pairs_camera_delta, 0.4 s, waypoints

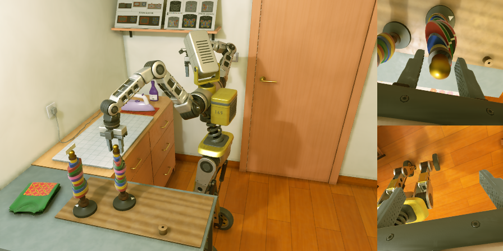R 17 -368 2042, 2 88 47, 41 -44 80, 110. L -330 109 1343, 1 88 47, 95 13 -27, 46. Base. Camera 1894, -2 -88 -47

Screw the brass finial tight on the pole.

R: position x=+0 y=+0 z=+0 | L: position x=+0 y=+3 z=+2 rotation rx=+0.0 ry=+0.0 rz=+0.1 | base forward=+0 left=+0 turn_left=+0.0
